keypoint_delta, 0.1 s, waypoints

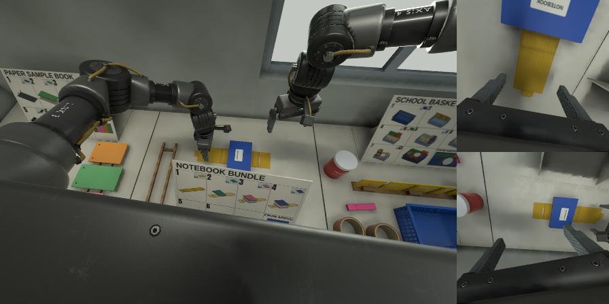R 191 495 361, 1 100 0, -98 0 -20, 110. L -87 714 400, 0 100 0, -12 0 -99, 96. Base. Head 9 62. Camera 783, 0 88 47, 100 0 0

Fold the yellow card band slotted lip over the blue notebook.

R500532507503499471498500532 L499500500502500499500500499 B499500500 E500499
